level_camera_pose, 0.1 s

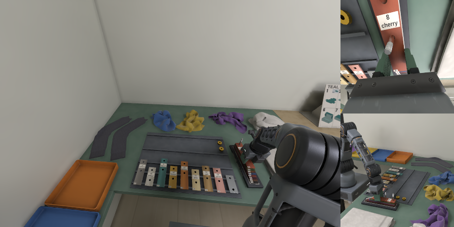R 392 569 381, 0 99 13, 100 0 -2, 35. Base. Camera 628, 0 60 80, 100 0 0
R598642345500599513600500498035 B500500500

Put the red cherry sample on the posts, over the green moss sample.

R598642345500599513600500498050
